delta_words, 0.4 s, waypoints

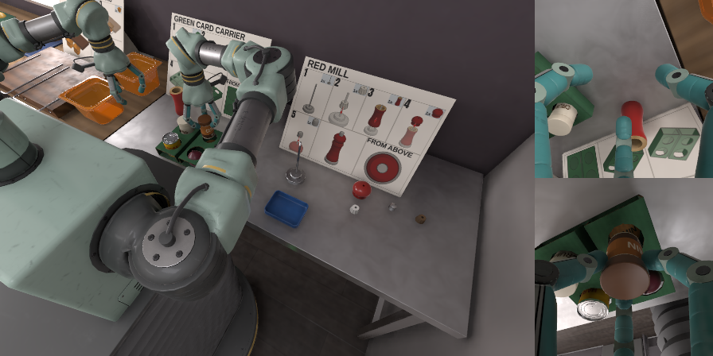R -201 571 646, 0 100 0, 15 0 -99, 36, tips 0 -25 146, 23 14 146, -22 13 146. L -461 527 735, 0 100 0, -86 0 50, 66, tips 0 41 146, 35 -21 146, -36 -21 147. Base. Camera 682, 0 81 59, 100 0 0

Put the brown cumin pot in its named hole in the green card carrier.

R left 1 down 15 near 1 tipaway 0 close 15t500513495i481490492m519492491 L right 0 open 1t500500500i500500500m500500500 B500500500
